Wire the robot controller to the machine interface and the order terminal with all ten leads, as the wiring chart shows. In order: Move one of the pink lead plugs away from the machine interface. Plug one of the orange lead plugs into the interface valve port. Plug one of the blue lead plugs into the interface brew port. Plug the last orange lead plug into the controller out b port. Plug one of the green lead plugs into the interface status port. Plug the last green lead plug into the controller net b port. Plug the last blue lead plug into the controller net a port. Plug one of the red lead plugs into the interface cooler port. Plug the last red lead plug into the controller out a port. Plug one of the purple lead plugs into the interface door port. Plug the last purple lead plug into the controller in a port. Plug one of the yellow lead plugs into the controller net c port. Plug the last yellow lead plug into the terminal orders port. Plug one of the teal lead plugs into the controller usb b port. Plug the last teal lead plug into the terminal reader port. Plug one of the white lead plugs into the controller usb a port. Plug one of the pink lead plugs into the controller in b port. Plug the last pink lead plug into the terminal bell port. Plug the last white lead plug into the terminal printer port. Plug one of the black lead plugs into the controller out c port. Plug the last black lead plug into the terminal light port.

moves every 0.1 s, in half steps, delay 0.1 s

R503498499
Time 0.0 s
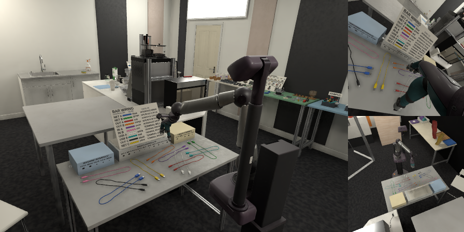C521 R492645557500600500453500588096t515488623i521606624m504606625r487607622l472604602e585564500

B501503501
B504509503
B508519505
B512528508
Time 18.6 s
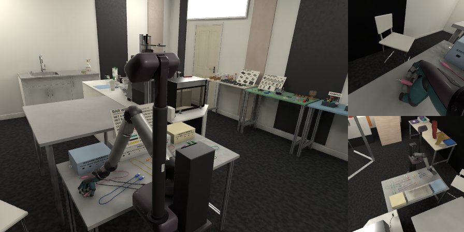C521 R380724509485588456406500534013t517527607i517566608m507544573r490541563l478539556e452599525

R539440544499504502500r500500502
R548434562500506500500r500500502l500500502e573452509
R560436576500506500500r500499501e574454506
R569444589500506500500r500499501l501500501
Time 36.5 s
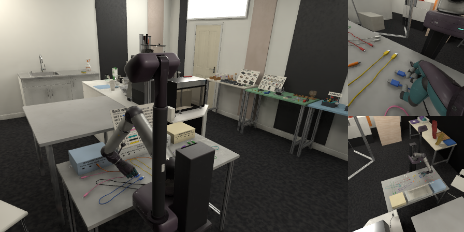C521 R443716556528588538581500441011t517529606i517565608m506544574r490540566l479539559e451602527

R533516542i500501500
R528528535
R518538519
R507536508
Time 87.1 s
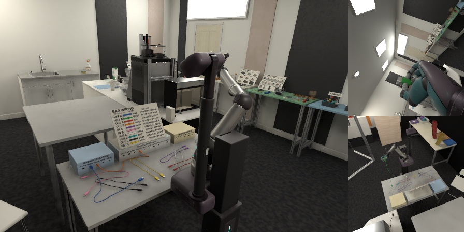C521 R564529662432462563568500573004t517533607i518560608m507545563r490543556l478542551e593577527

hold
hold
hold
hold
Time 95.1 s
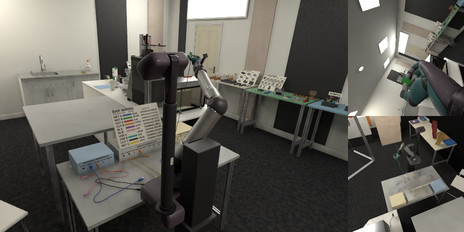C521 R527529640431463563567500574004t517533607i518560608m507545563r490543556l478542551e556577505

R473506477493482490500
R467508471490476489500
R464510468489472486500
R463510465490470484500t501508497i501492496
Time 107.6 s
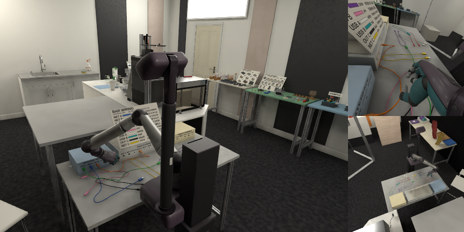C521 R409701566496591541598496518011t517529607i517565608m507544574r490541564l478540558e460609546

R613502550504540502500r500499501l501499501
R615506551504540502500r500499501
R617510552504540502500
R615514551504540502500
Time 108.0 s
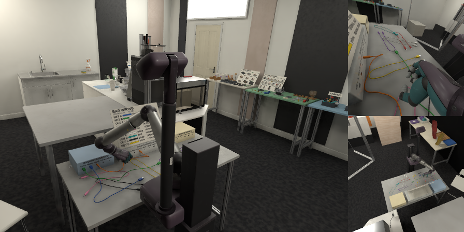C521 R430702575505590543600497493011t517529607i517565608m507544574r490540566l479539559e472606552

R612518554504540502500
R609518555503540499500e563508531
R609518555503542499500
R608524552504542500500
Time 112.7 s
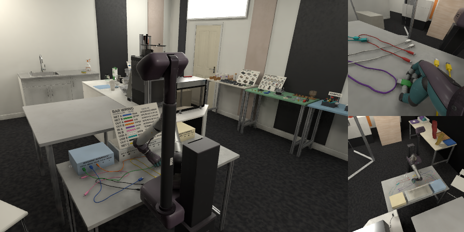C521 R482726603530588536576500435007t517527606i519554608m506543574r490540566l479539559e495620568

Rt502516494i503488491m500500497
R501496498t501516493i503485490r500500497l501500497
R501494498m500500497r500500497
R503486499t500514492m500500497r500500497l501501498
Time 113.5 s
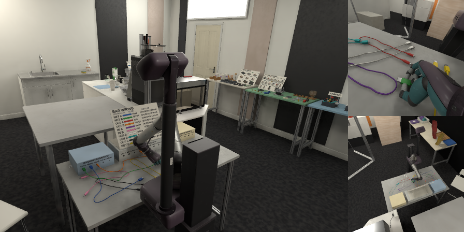C521 R482721603530588536576500436004t519531608i518557610m506543567r490540559l479540554e496616567

R502480501m500500497l500501498
R503486499
Rm500501498r499501499l500501499
hold
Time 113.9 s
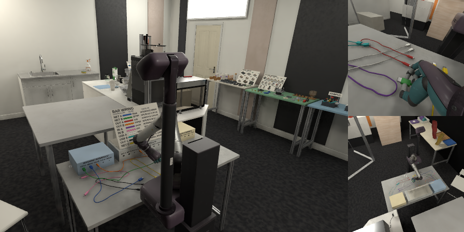C521 R482718603530588536576500436004t519531607i519557610m506544564r490541557l479541552e497615566

hold
R488496497506496496500m500501499r500501499l500501499
R472492494511488490500
R450488488517476486500
R435486488521464483500
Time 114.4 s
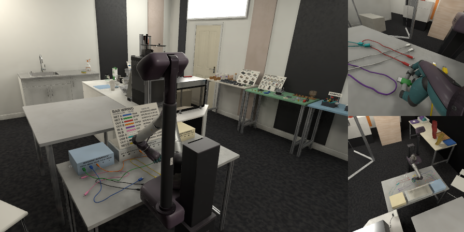C521 R479718603532586540579500439005t519531607i519557610m506545563r490542556l478542551e492614565

R423486486522450486500
R417486488521440488500
R417484488517432492500
R422484488511428496500e464474472
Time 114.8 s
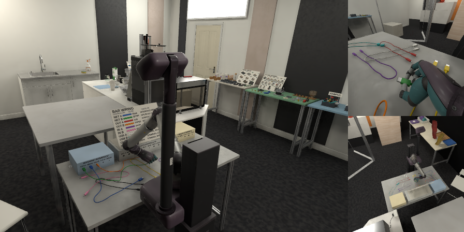C521 R465715602523577560594498466005t519531607i519557610m506545563r490542556l478542551e480611559

R427486486505428498500e480470476
R432488486503428499500r500501500
R434490489501426498500
R435488497499426497500
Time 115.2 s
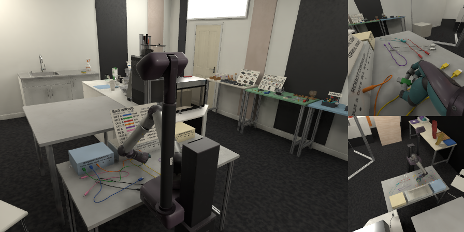C521 R450713600495574567599498510005t519531607i519557610m506545563r490543556l478542551e477606555

R433490502493428497500t499505496i501489494
R432494508489432495500t500507495i502488492
R439506522481446489500t500509494i503486491
R450516536475464482500t500510494i503485491
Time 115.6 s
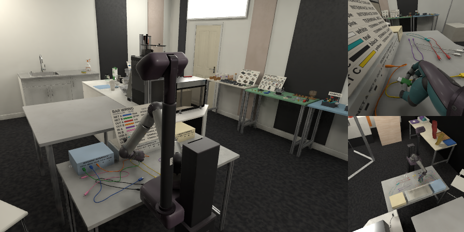C521 R436712600470578555585496552005t519532607i519557610m506545563r490543556l478542551e479601553

R466518539475482482500t500511493i502484489
R481516531480492486500t500513492i503482488
R492508516488498492500t500509494i503486491
Rt499504496i502490494
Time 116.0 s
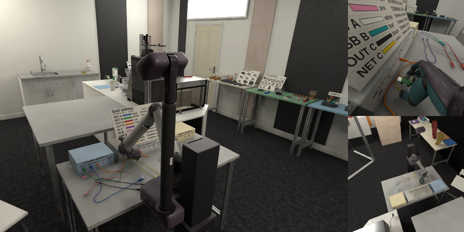C521 R430715606473587540578496562005t519532607i519557610m506545563r490543556l478542551e479604555

R500500500498500499500
hold
hold
hold
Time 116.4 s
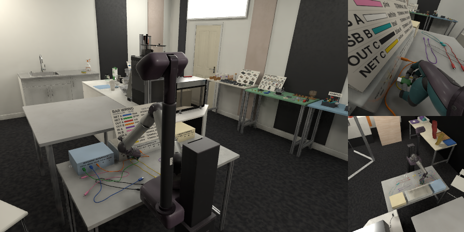C521 R430716606474588539578496562005t519532607i520557610m506545563r490543556l478542551e479605555

hold
hold
hold
hold
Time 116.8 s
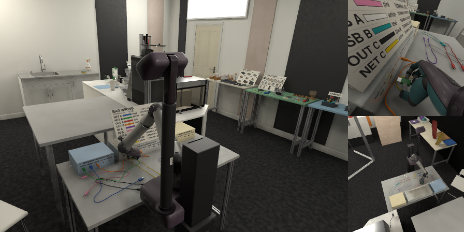C521 R430716606473588539578496562005t519532607i520557610m506545563r490543556l478542551e479605555

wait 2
R496498505500504496500
R490496511501508494500
R484496515500510491500
R487496514499510493500
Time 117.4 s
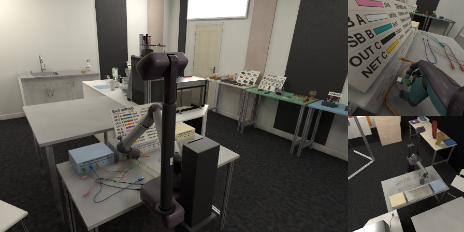C521 R429715607477589540580494560005t519532607i520557610m506545563r490543556l478542551e477607555

R488498512500506496500
R488498512
R490498511
R491498509
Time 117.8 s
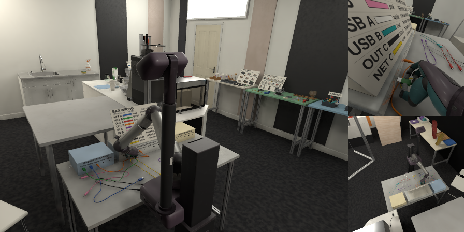C521 R427715610481590540582492557005t518532607i520558610m506545563r490543556l478542551e474609556

Rt500507496i501487493
Rt501508496i501486493
Rt502509495i502484491
Rt503511494i503483490
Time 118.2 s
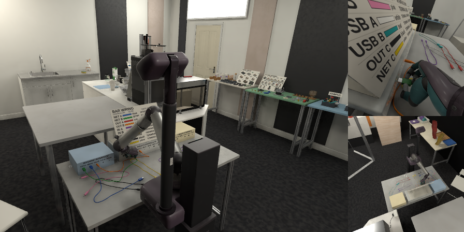C521 R426715610481589540582492557004t516532607i519558610m506545563r490543556l478542551e474609556

Rt503512493i503481489
Rt503516490i504478485
R503498495t504522486i506473480
R509498486t505523485i507473478
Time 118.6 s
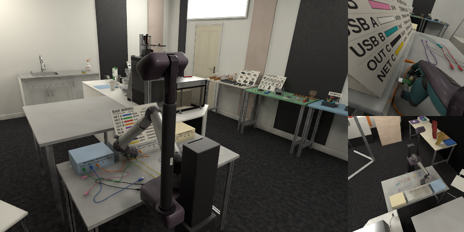C521 R426715610481589540582492557004t516533607i518558610m506545563r490543556l478542551e474609556

R516498479i506472478
R523498473t504520487i505475481r500500499
R521498479t503516491i505479486m500501498r499501498l500500499
R516498485t502511493i503483489
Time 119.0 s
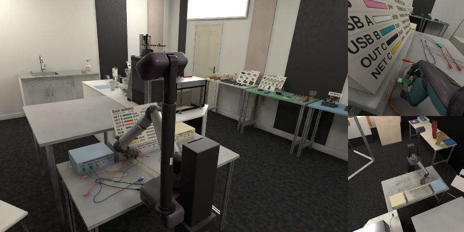C521 R429715607481589540582492557004t517532607i519558611m506545563r490543556l478542551e475607555

Rm500500499r500501500
Rm500499501
hold
hold
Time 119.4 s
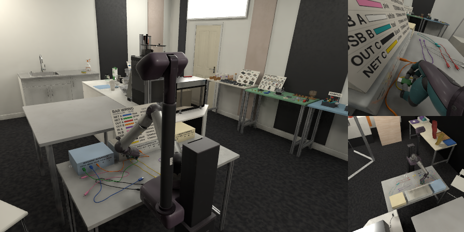C521 R430715606481589540582492557004t517532608i519558611m506545562r490544555l478542550e476606555

hold
R497500505501500498500
R492500512502502496500
R487500514503502495500
R487500514
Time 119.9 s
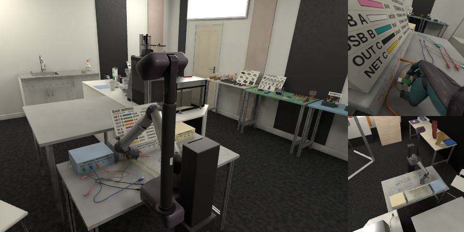C521 R429715607482589541582490557004t517532608i519558611m506545562r490544555l478542550e474608555

R490498513
R492498512
R492498512
R493498510
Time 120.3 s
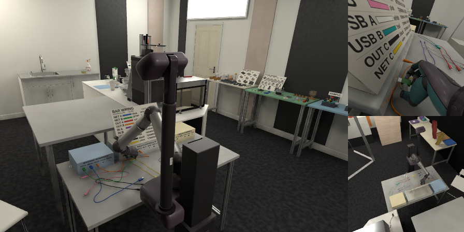C521 R427715609484589542582489556004t517532608i519558611m506545562r490544555l478542550e473610555

hold
R498498504500500500500
Rt501514492i503480488m500500501r500499500l501500501
Rt501517490i504478485
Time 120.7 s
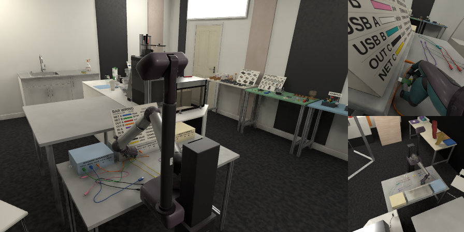C521 R426715611484590542582489556004t518532607i519558610m506545562r490544555l478542550e473610555

R500498500t502519489i505477484
Rt503521487i505475481
Rt503523485i506474479
Rt503524484i506473478
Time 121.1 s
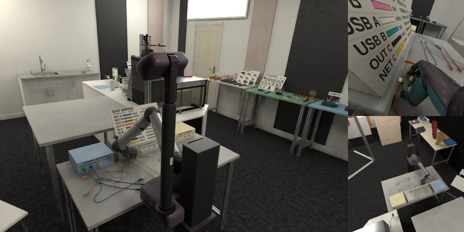C521 R426715611484589542582489556004t517532607i518557610m506545563r490543556l478542551e472610555

hold
hold
R497498503500504500500
R495498506500506500500t503524483i506472477
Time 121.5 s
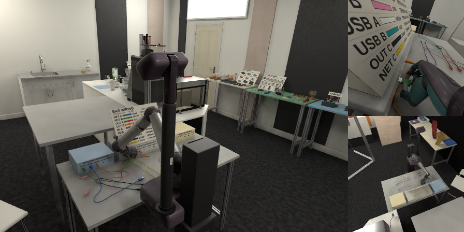C521 R426715611484589542582489556004t518533607i519558611m506545563r490543556l478542551e472610555

R492496507500510500500
R491496509500510500500
R491496509500510500500
R490494511
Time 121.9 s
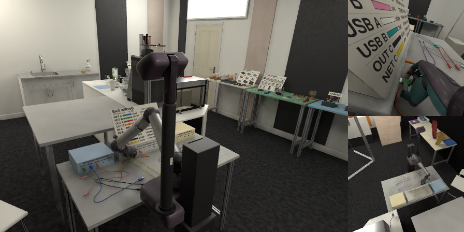C521 R425715612487590542585489551004t516533607i518558611m506545563r490543556l478542551e471612556

R488494512502504501500
R488496512
R490496513
hold
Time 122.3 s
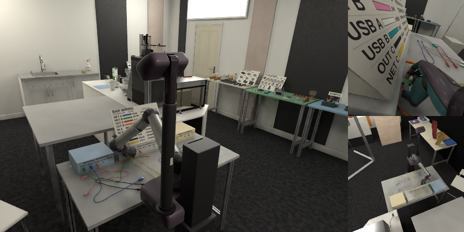C521 R424715613488589543587489549003t515534607i518559611m506545563r490543556l478542551e470614556

hold
hold
R505490494500500500500t506523485i507472478
R516480481t505518490i505477483m500499502r500499502l500499501
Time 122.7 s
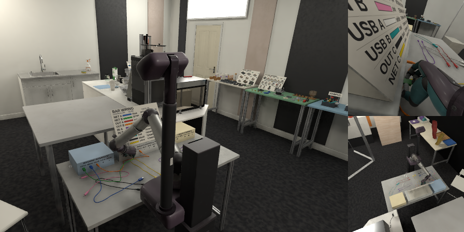C521 R424715613487589543586489549003t515534607i518559611m506545563r490543556l478542551e470613556

R528456462500502500500t503506496i501493493m500500506r500498506l501498505
R538432441500506500500t502497499i500505496m500499510r500499506l500499506
R549418408499512502500t500496498i500508496m500499509r500498508l501498507
R551432389499522502500i499510500e529432465
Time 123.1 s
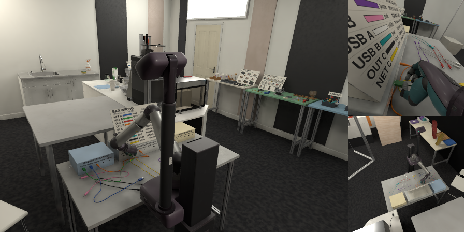C521 R430705604488589543588489547005t518532606i518561607m506544572r490541562l478540557e475602552

R550458378498536504500i499504501e513456471
R545478373500552504500t500499500l500500501
R540492380500564504500
R536500389500572504500
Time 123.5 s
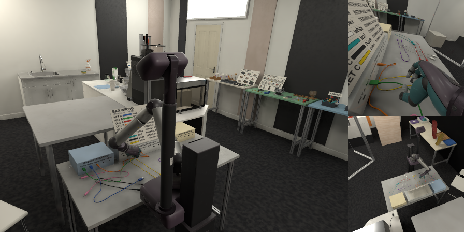C521 R438700582497589546597492521011t518529606i517565608m506543574r490540566l479539559e476596547

R533508396501574507500
R529518399501576507500
R526528395502574505500
R525540395502572505500
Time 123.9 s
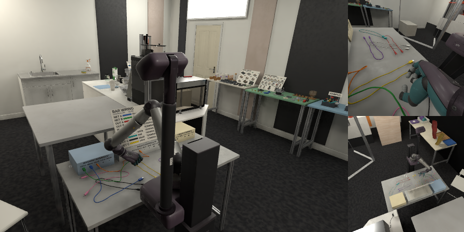C521 R444703564514589544597497476011t518529606i517565608m506543574r490540566l479539559e472598547

R522550400503564503500
R520558410503554503500
R515554434501538503500
R511544457500524500500
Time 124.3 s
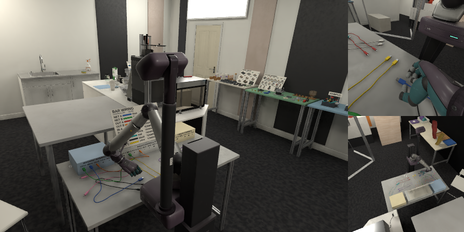C521 R448712548526588539583500445011t518529606i517565608m506543574r490540566l479539559e468604549

R508526477500512500500
hold
R503502497499502502500
hold
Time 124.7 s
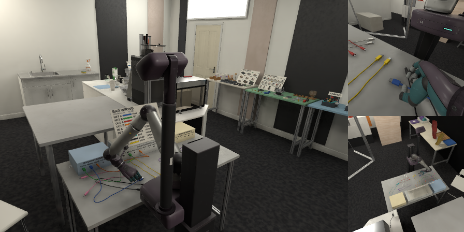C521 R449716545529588538580500440011t518529606i517565608m506543574r490540566l479539559e467606549

hold
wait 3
R504500502
hold
hold
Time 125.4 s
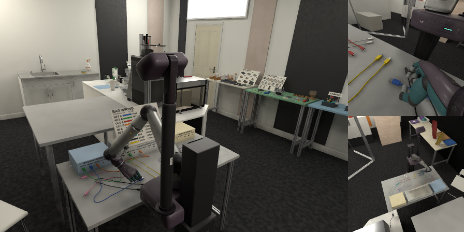C521 R449716546528588538580500440011t518529606i517565608m506543574r490540566l479539559e467606550

hold
R512502508500502500500t500497500i500503500
R520508518500504500500
R530518530500506500500
R534526536500508500500
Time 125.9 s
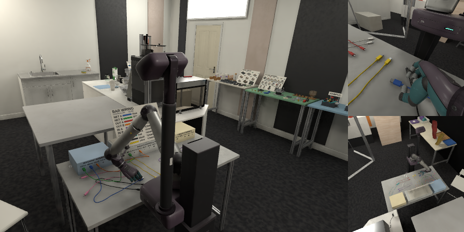C521 R451717548529588537579500439014t518526606i517568608m506543574r490540566l479539559e469607551

R525534527t499500500
R515540516
R505536504
R503528499
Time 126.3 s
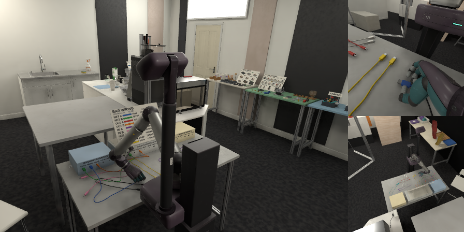C521 R455723552530588536577499437015t517526606i517568608m506543574r490540566l479539559e469611554

hold
hold
hold
hold
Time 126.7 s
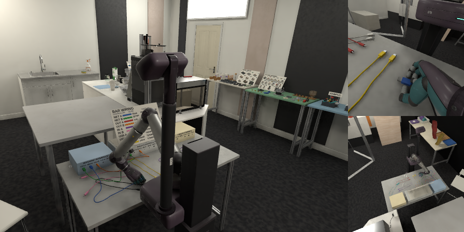C521 R454726552530588536577499437015t517526606i517568608m506543574r490540566l479539559e469612554

hold
hold
Rt500505500i500495500
hold
Ri500495500
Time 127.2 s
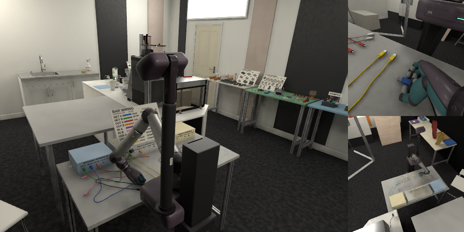C521 R454726552530588536577500437010t517529606i517565608m506543574r490540566l479539559e469612554

Ri500495500
Ri501495500
Rt500497500i501495500
Rt500498500i500499500
